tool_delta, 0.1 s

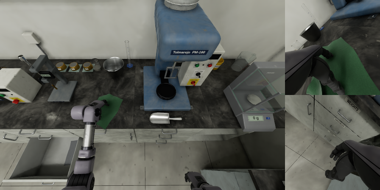R 270 812 -98, 0 90 -43, 0 43 90, 41, tips 15 19 124, 23 75 125, 5 75 125, -11 40 66, -27 38 59. L -281 735 331, 0 100 -1, -27 -1 -96, 96, tips 15 13 123, 26 -104 125, 5 -109 124, -11 -40 66, -27 -38 60. Base. Head 0 57. Camera 1570, 0 84 54, 100 0 0

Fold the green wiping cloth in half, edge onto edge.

R500500500500500500501t500500501i500500500m500500500r500500500l500500500 L497507502499499481500t500500500i500498500m500504501r500500500l500500500 E501500
